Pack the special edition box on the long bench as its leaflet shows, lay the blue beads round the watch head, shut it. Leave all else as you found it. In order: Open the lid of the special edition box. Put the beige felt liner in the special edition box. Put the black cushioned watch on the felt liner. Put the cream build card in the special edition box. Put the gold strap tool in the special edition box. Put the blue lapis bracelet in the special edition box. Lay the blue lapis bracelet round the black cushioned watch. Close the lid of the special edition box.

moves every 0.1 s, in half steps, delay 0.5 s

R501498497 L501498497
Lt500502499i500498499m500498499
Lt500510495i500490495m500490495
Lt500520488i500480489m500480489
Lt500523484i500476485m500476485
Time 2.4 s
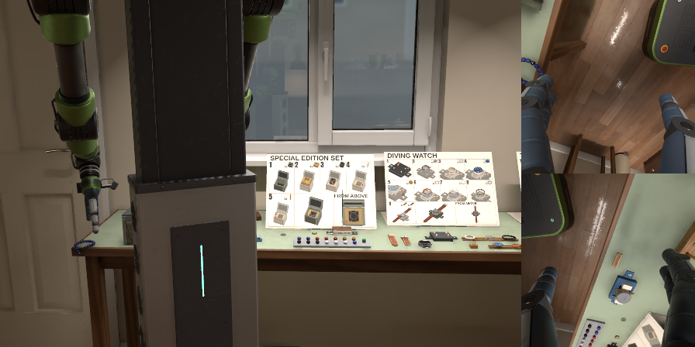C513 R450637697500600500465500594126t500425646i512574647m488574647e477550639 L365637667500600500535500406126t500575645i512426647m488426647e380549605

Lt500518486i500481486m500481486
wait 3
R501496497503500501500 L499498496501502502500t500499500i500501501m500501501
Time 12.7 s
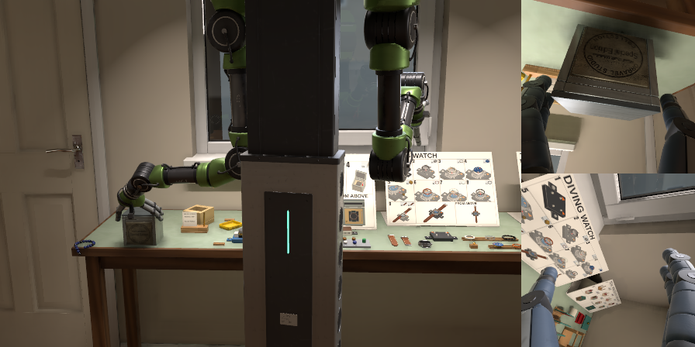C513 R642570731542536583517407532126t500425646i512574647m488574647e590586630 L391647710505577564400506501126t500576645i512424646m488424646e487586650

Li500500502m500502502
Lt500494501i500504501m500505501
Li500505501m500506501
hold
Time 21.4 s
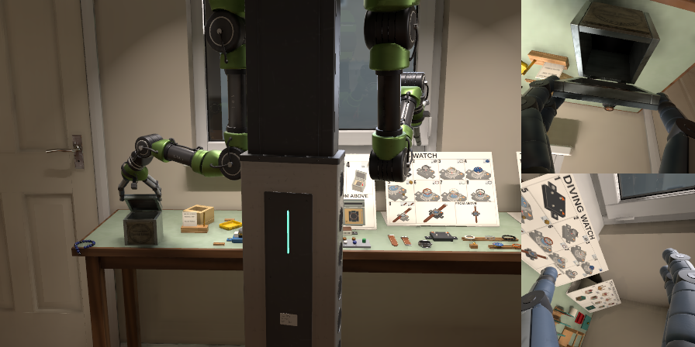C513 R642569731542536583517407532126t500425646i512574647m488574647e590586630 L392629719503588547400504498114t500567646i512434647m488437648e483586651

L504496554483500500500
L504502554485500501500
L506506547487500500500
L504506537489500500500
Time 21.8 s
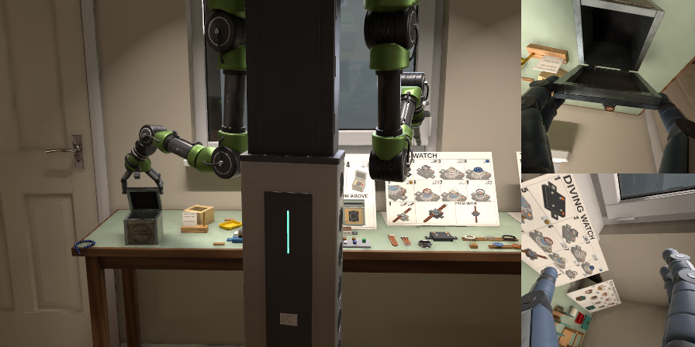C513 R642569731542536583517407532126t500425646i512574647m488574647e590586630 L392625727502592538400503498114t500567646i512434647m488437648e477586655

L503504520
L503502508
hold
hold
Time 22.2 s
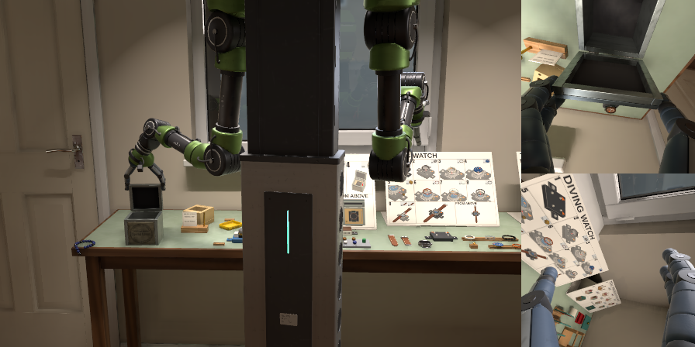C513 R642569731542536583517407532126t500425646i512574647m488574647e590586630 L393625736501596529400502498114t500567646i512434647m488437648e471585661

Lt500497501i500504501
Lt500499500i500501500
Lt500501500i500499500m500499500
L501500497t500502500i500498500m500497500
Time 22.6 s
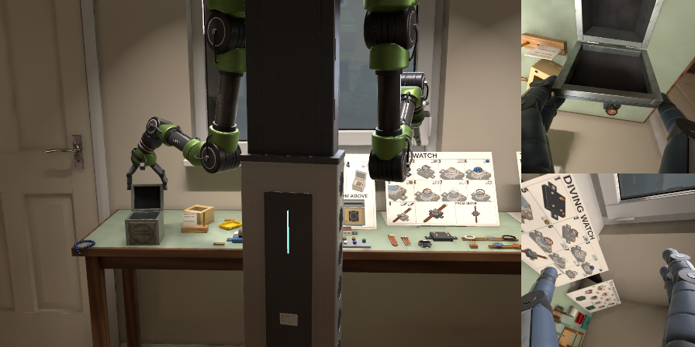C513 R642569731542536583517407532126t500425646i512574647m488574647e590586630 L393626741502597524400502498114t500567646i512434647m488437648e468585665

Lt500503500i500496500m500496500
Lt500504500i500496500m500495500
Lt500511497i500490497m500489497
Lt500511496m500489496
Lt500506498
Lt500501499
Lm500498499
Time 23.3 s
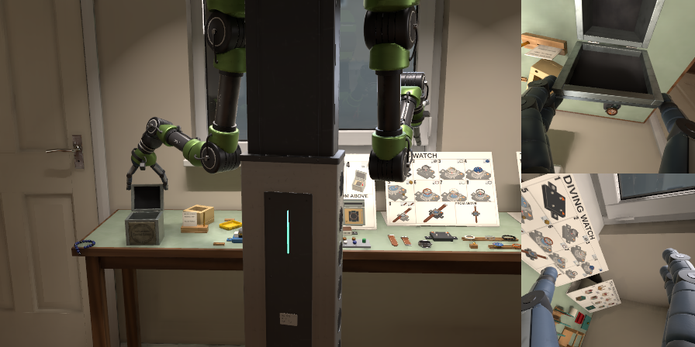C513 R642569731542536583517407532126t500425646i512574647m488574647e590586630 L393626741502597524400502498121t500571646i512431647m488434648e468585665

L499496498t500499500
L499494498
L501482496m500499500
L501468491
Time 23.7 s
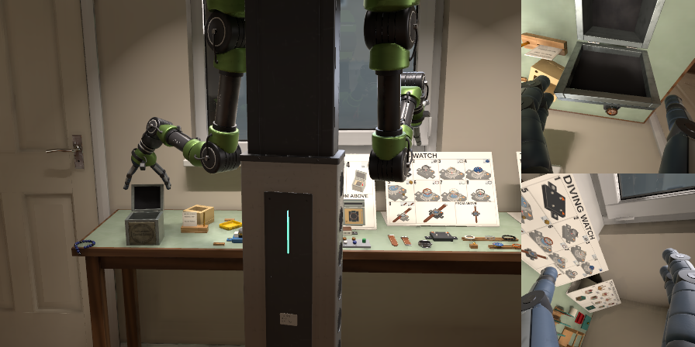C513 R642569731542536583517407532126t500425646i512574647m488574647e590586630 L394626741502597524400502498126t500581643i512422644m488423644e468585665

L504458486500498500500
L511454483500494500500
L538468482496480499500
L570486482491462499500
L604504482487442498500
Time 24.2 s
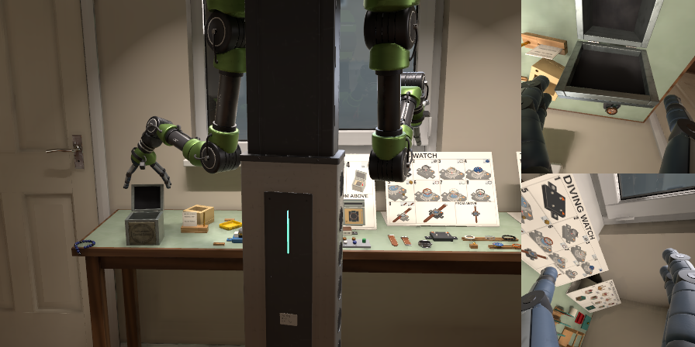C513 R642569731542536583517407532126t500425646i512574647m488574647e590586630 L393624741502597524400502497126t500580643i512422644m488421644e468585665

L627516487484430497500
L632534508483426495500
L625552536483430493500
L607568568487438494500
